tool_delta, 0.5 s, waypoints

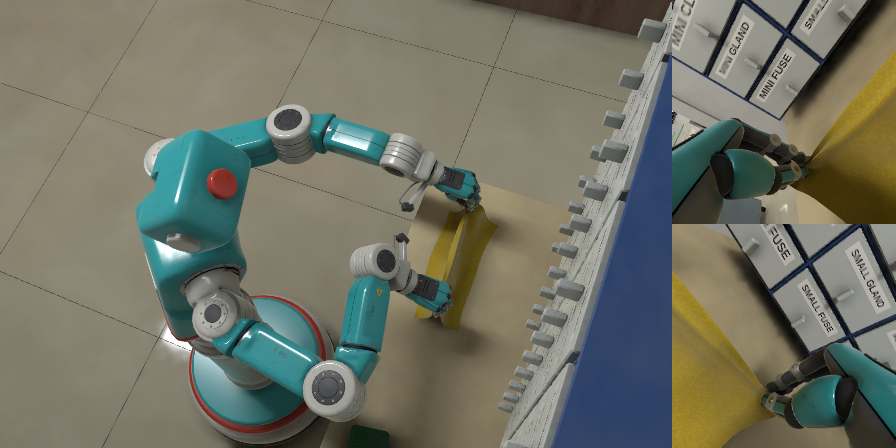R 39 1192 380, 19 98 -6, 93 -20 -32, 0, tips 9 23 82, 12 32 82, 3 31 83, -8 28 80, -18 30 72. L 99 1191 553, 35 93 -12, -88 37 31, 0, tips 11 -25 83, 17 -33 83, 5 -32 84, -8 -28 80, -17 -30 72. Camera 1268, -11 91 40, 99 12 0

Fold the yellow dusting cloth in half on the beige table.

R511530479484501501500t503516494i502491496m499496498r500500500l500500500 L487466486543500500500t501481492i496508496m498506497r500499501l500500500
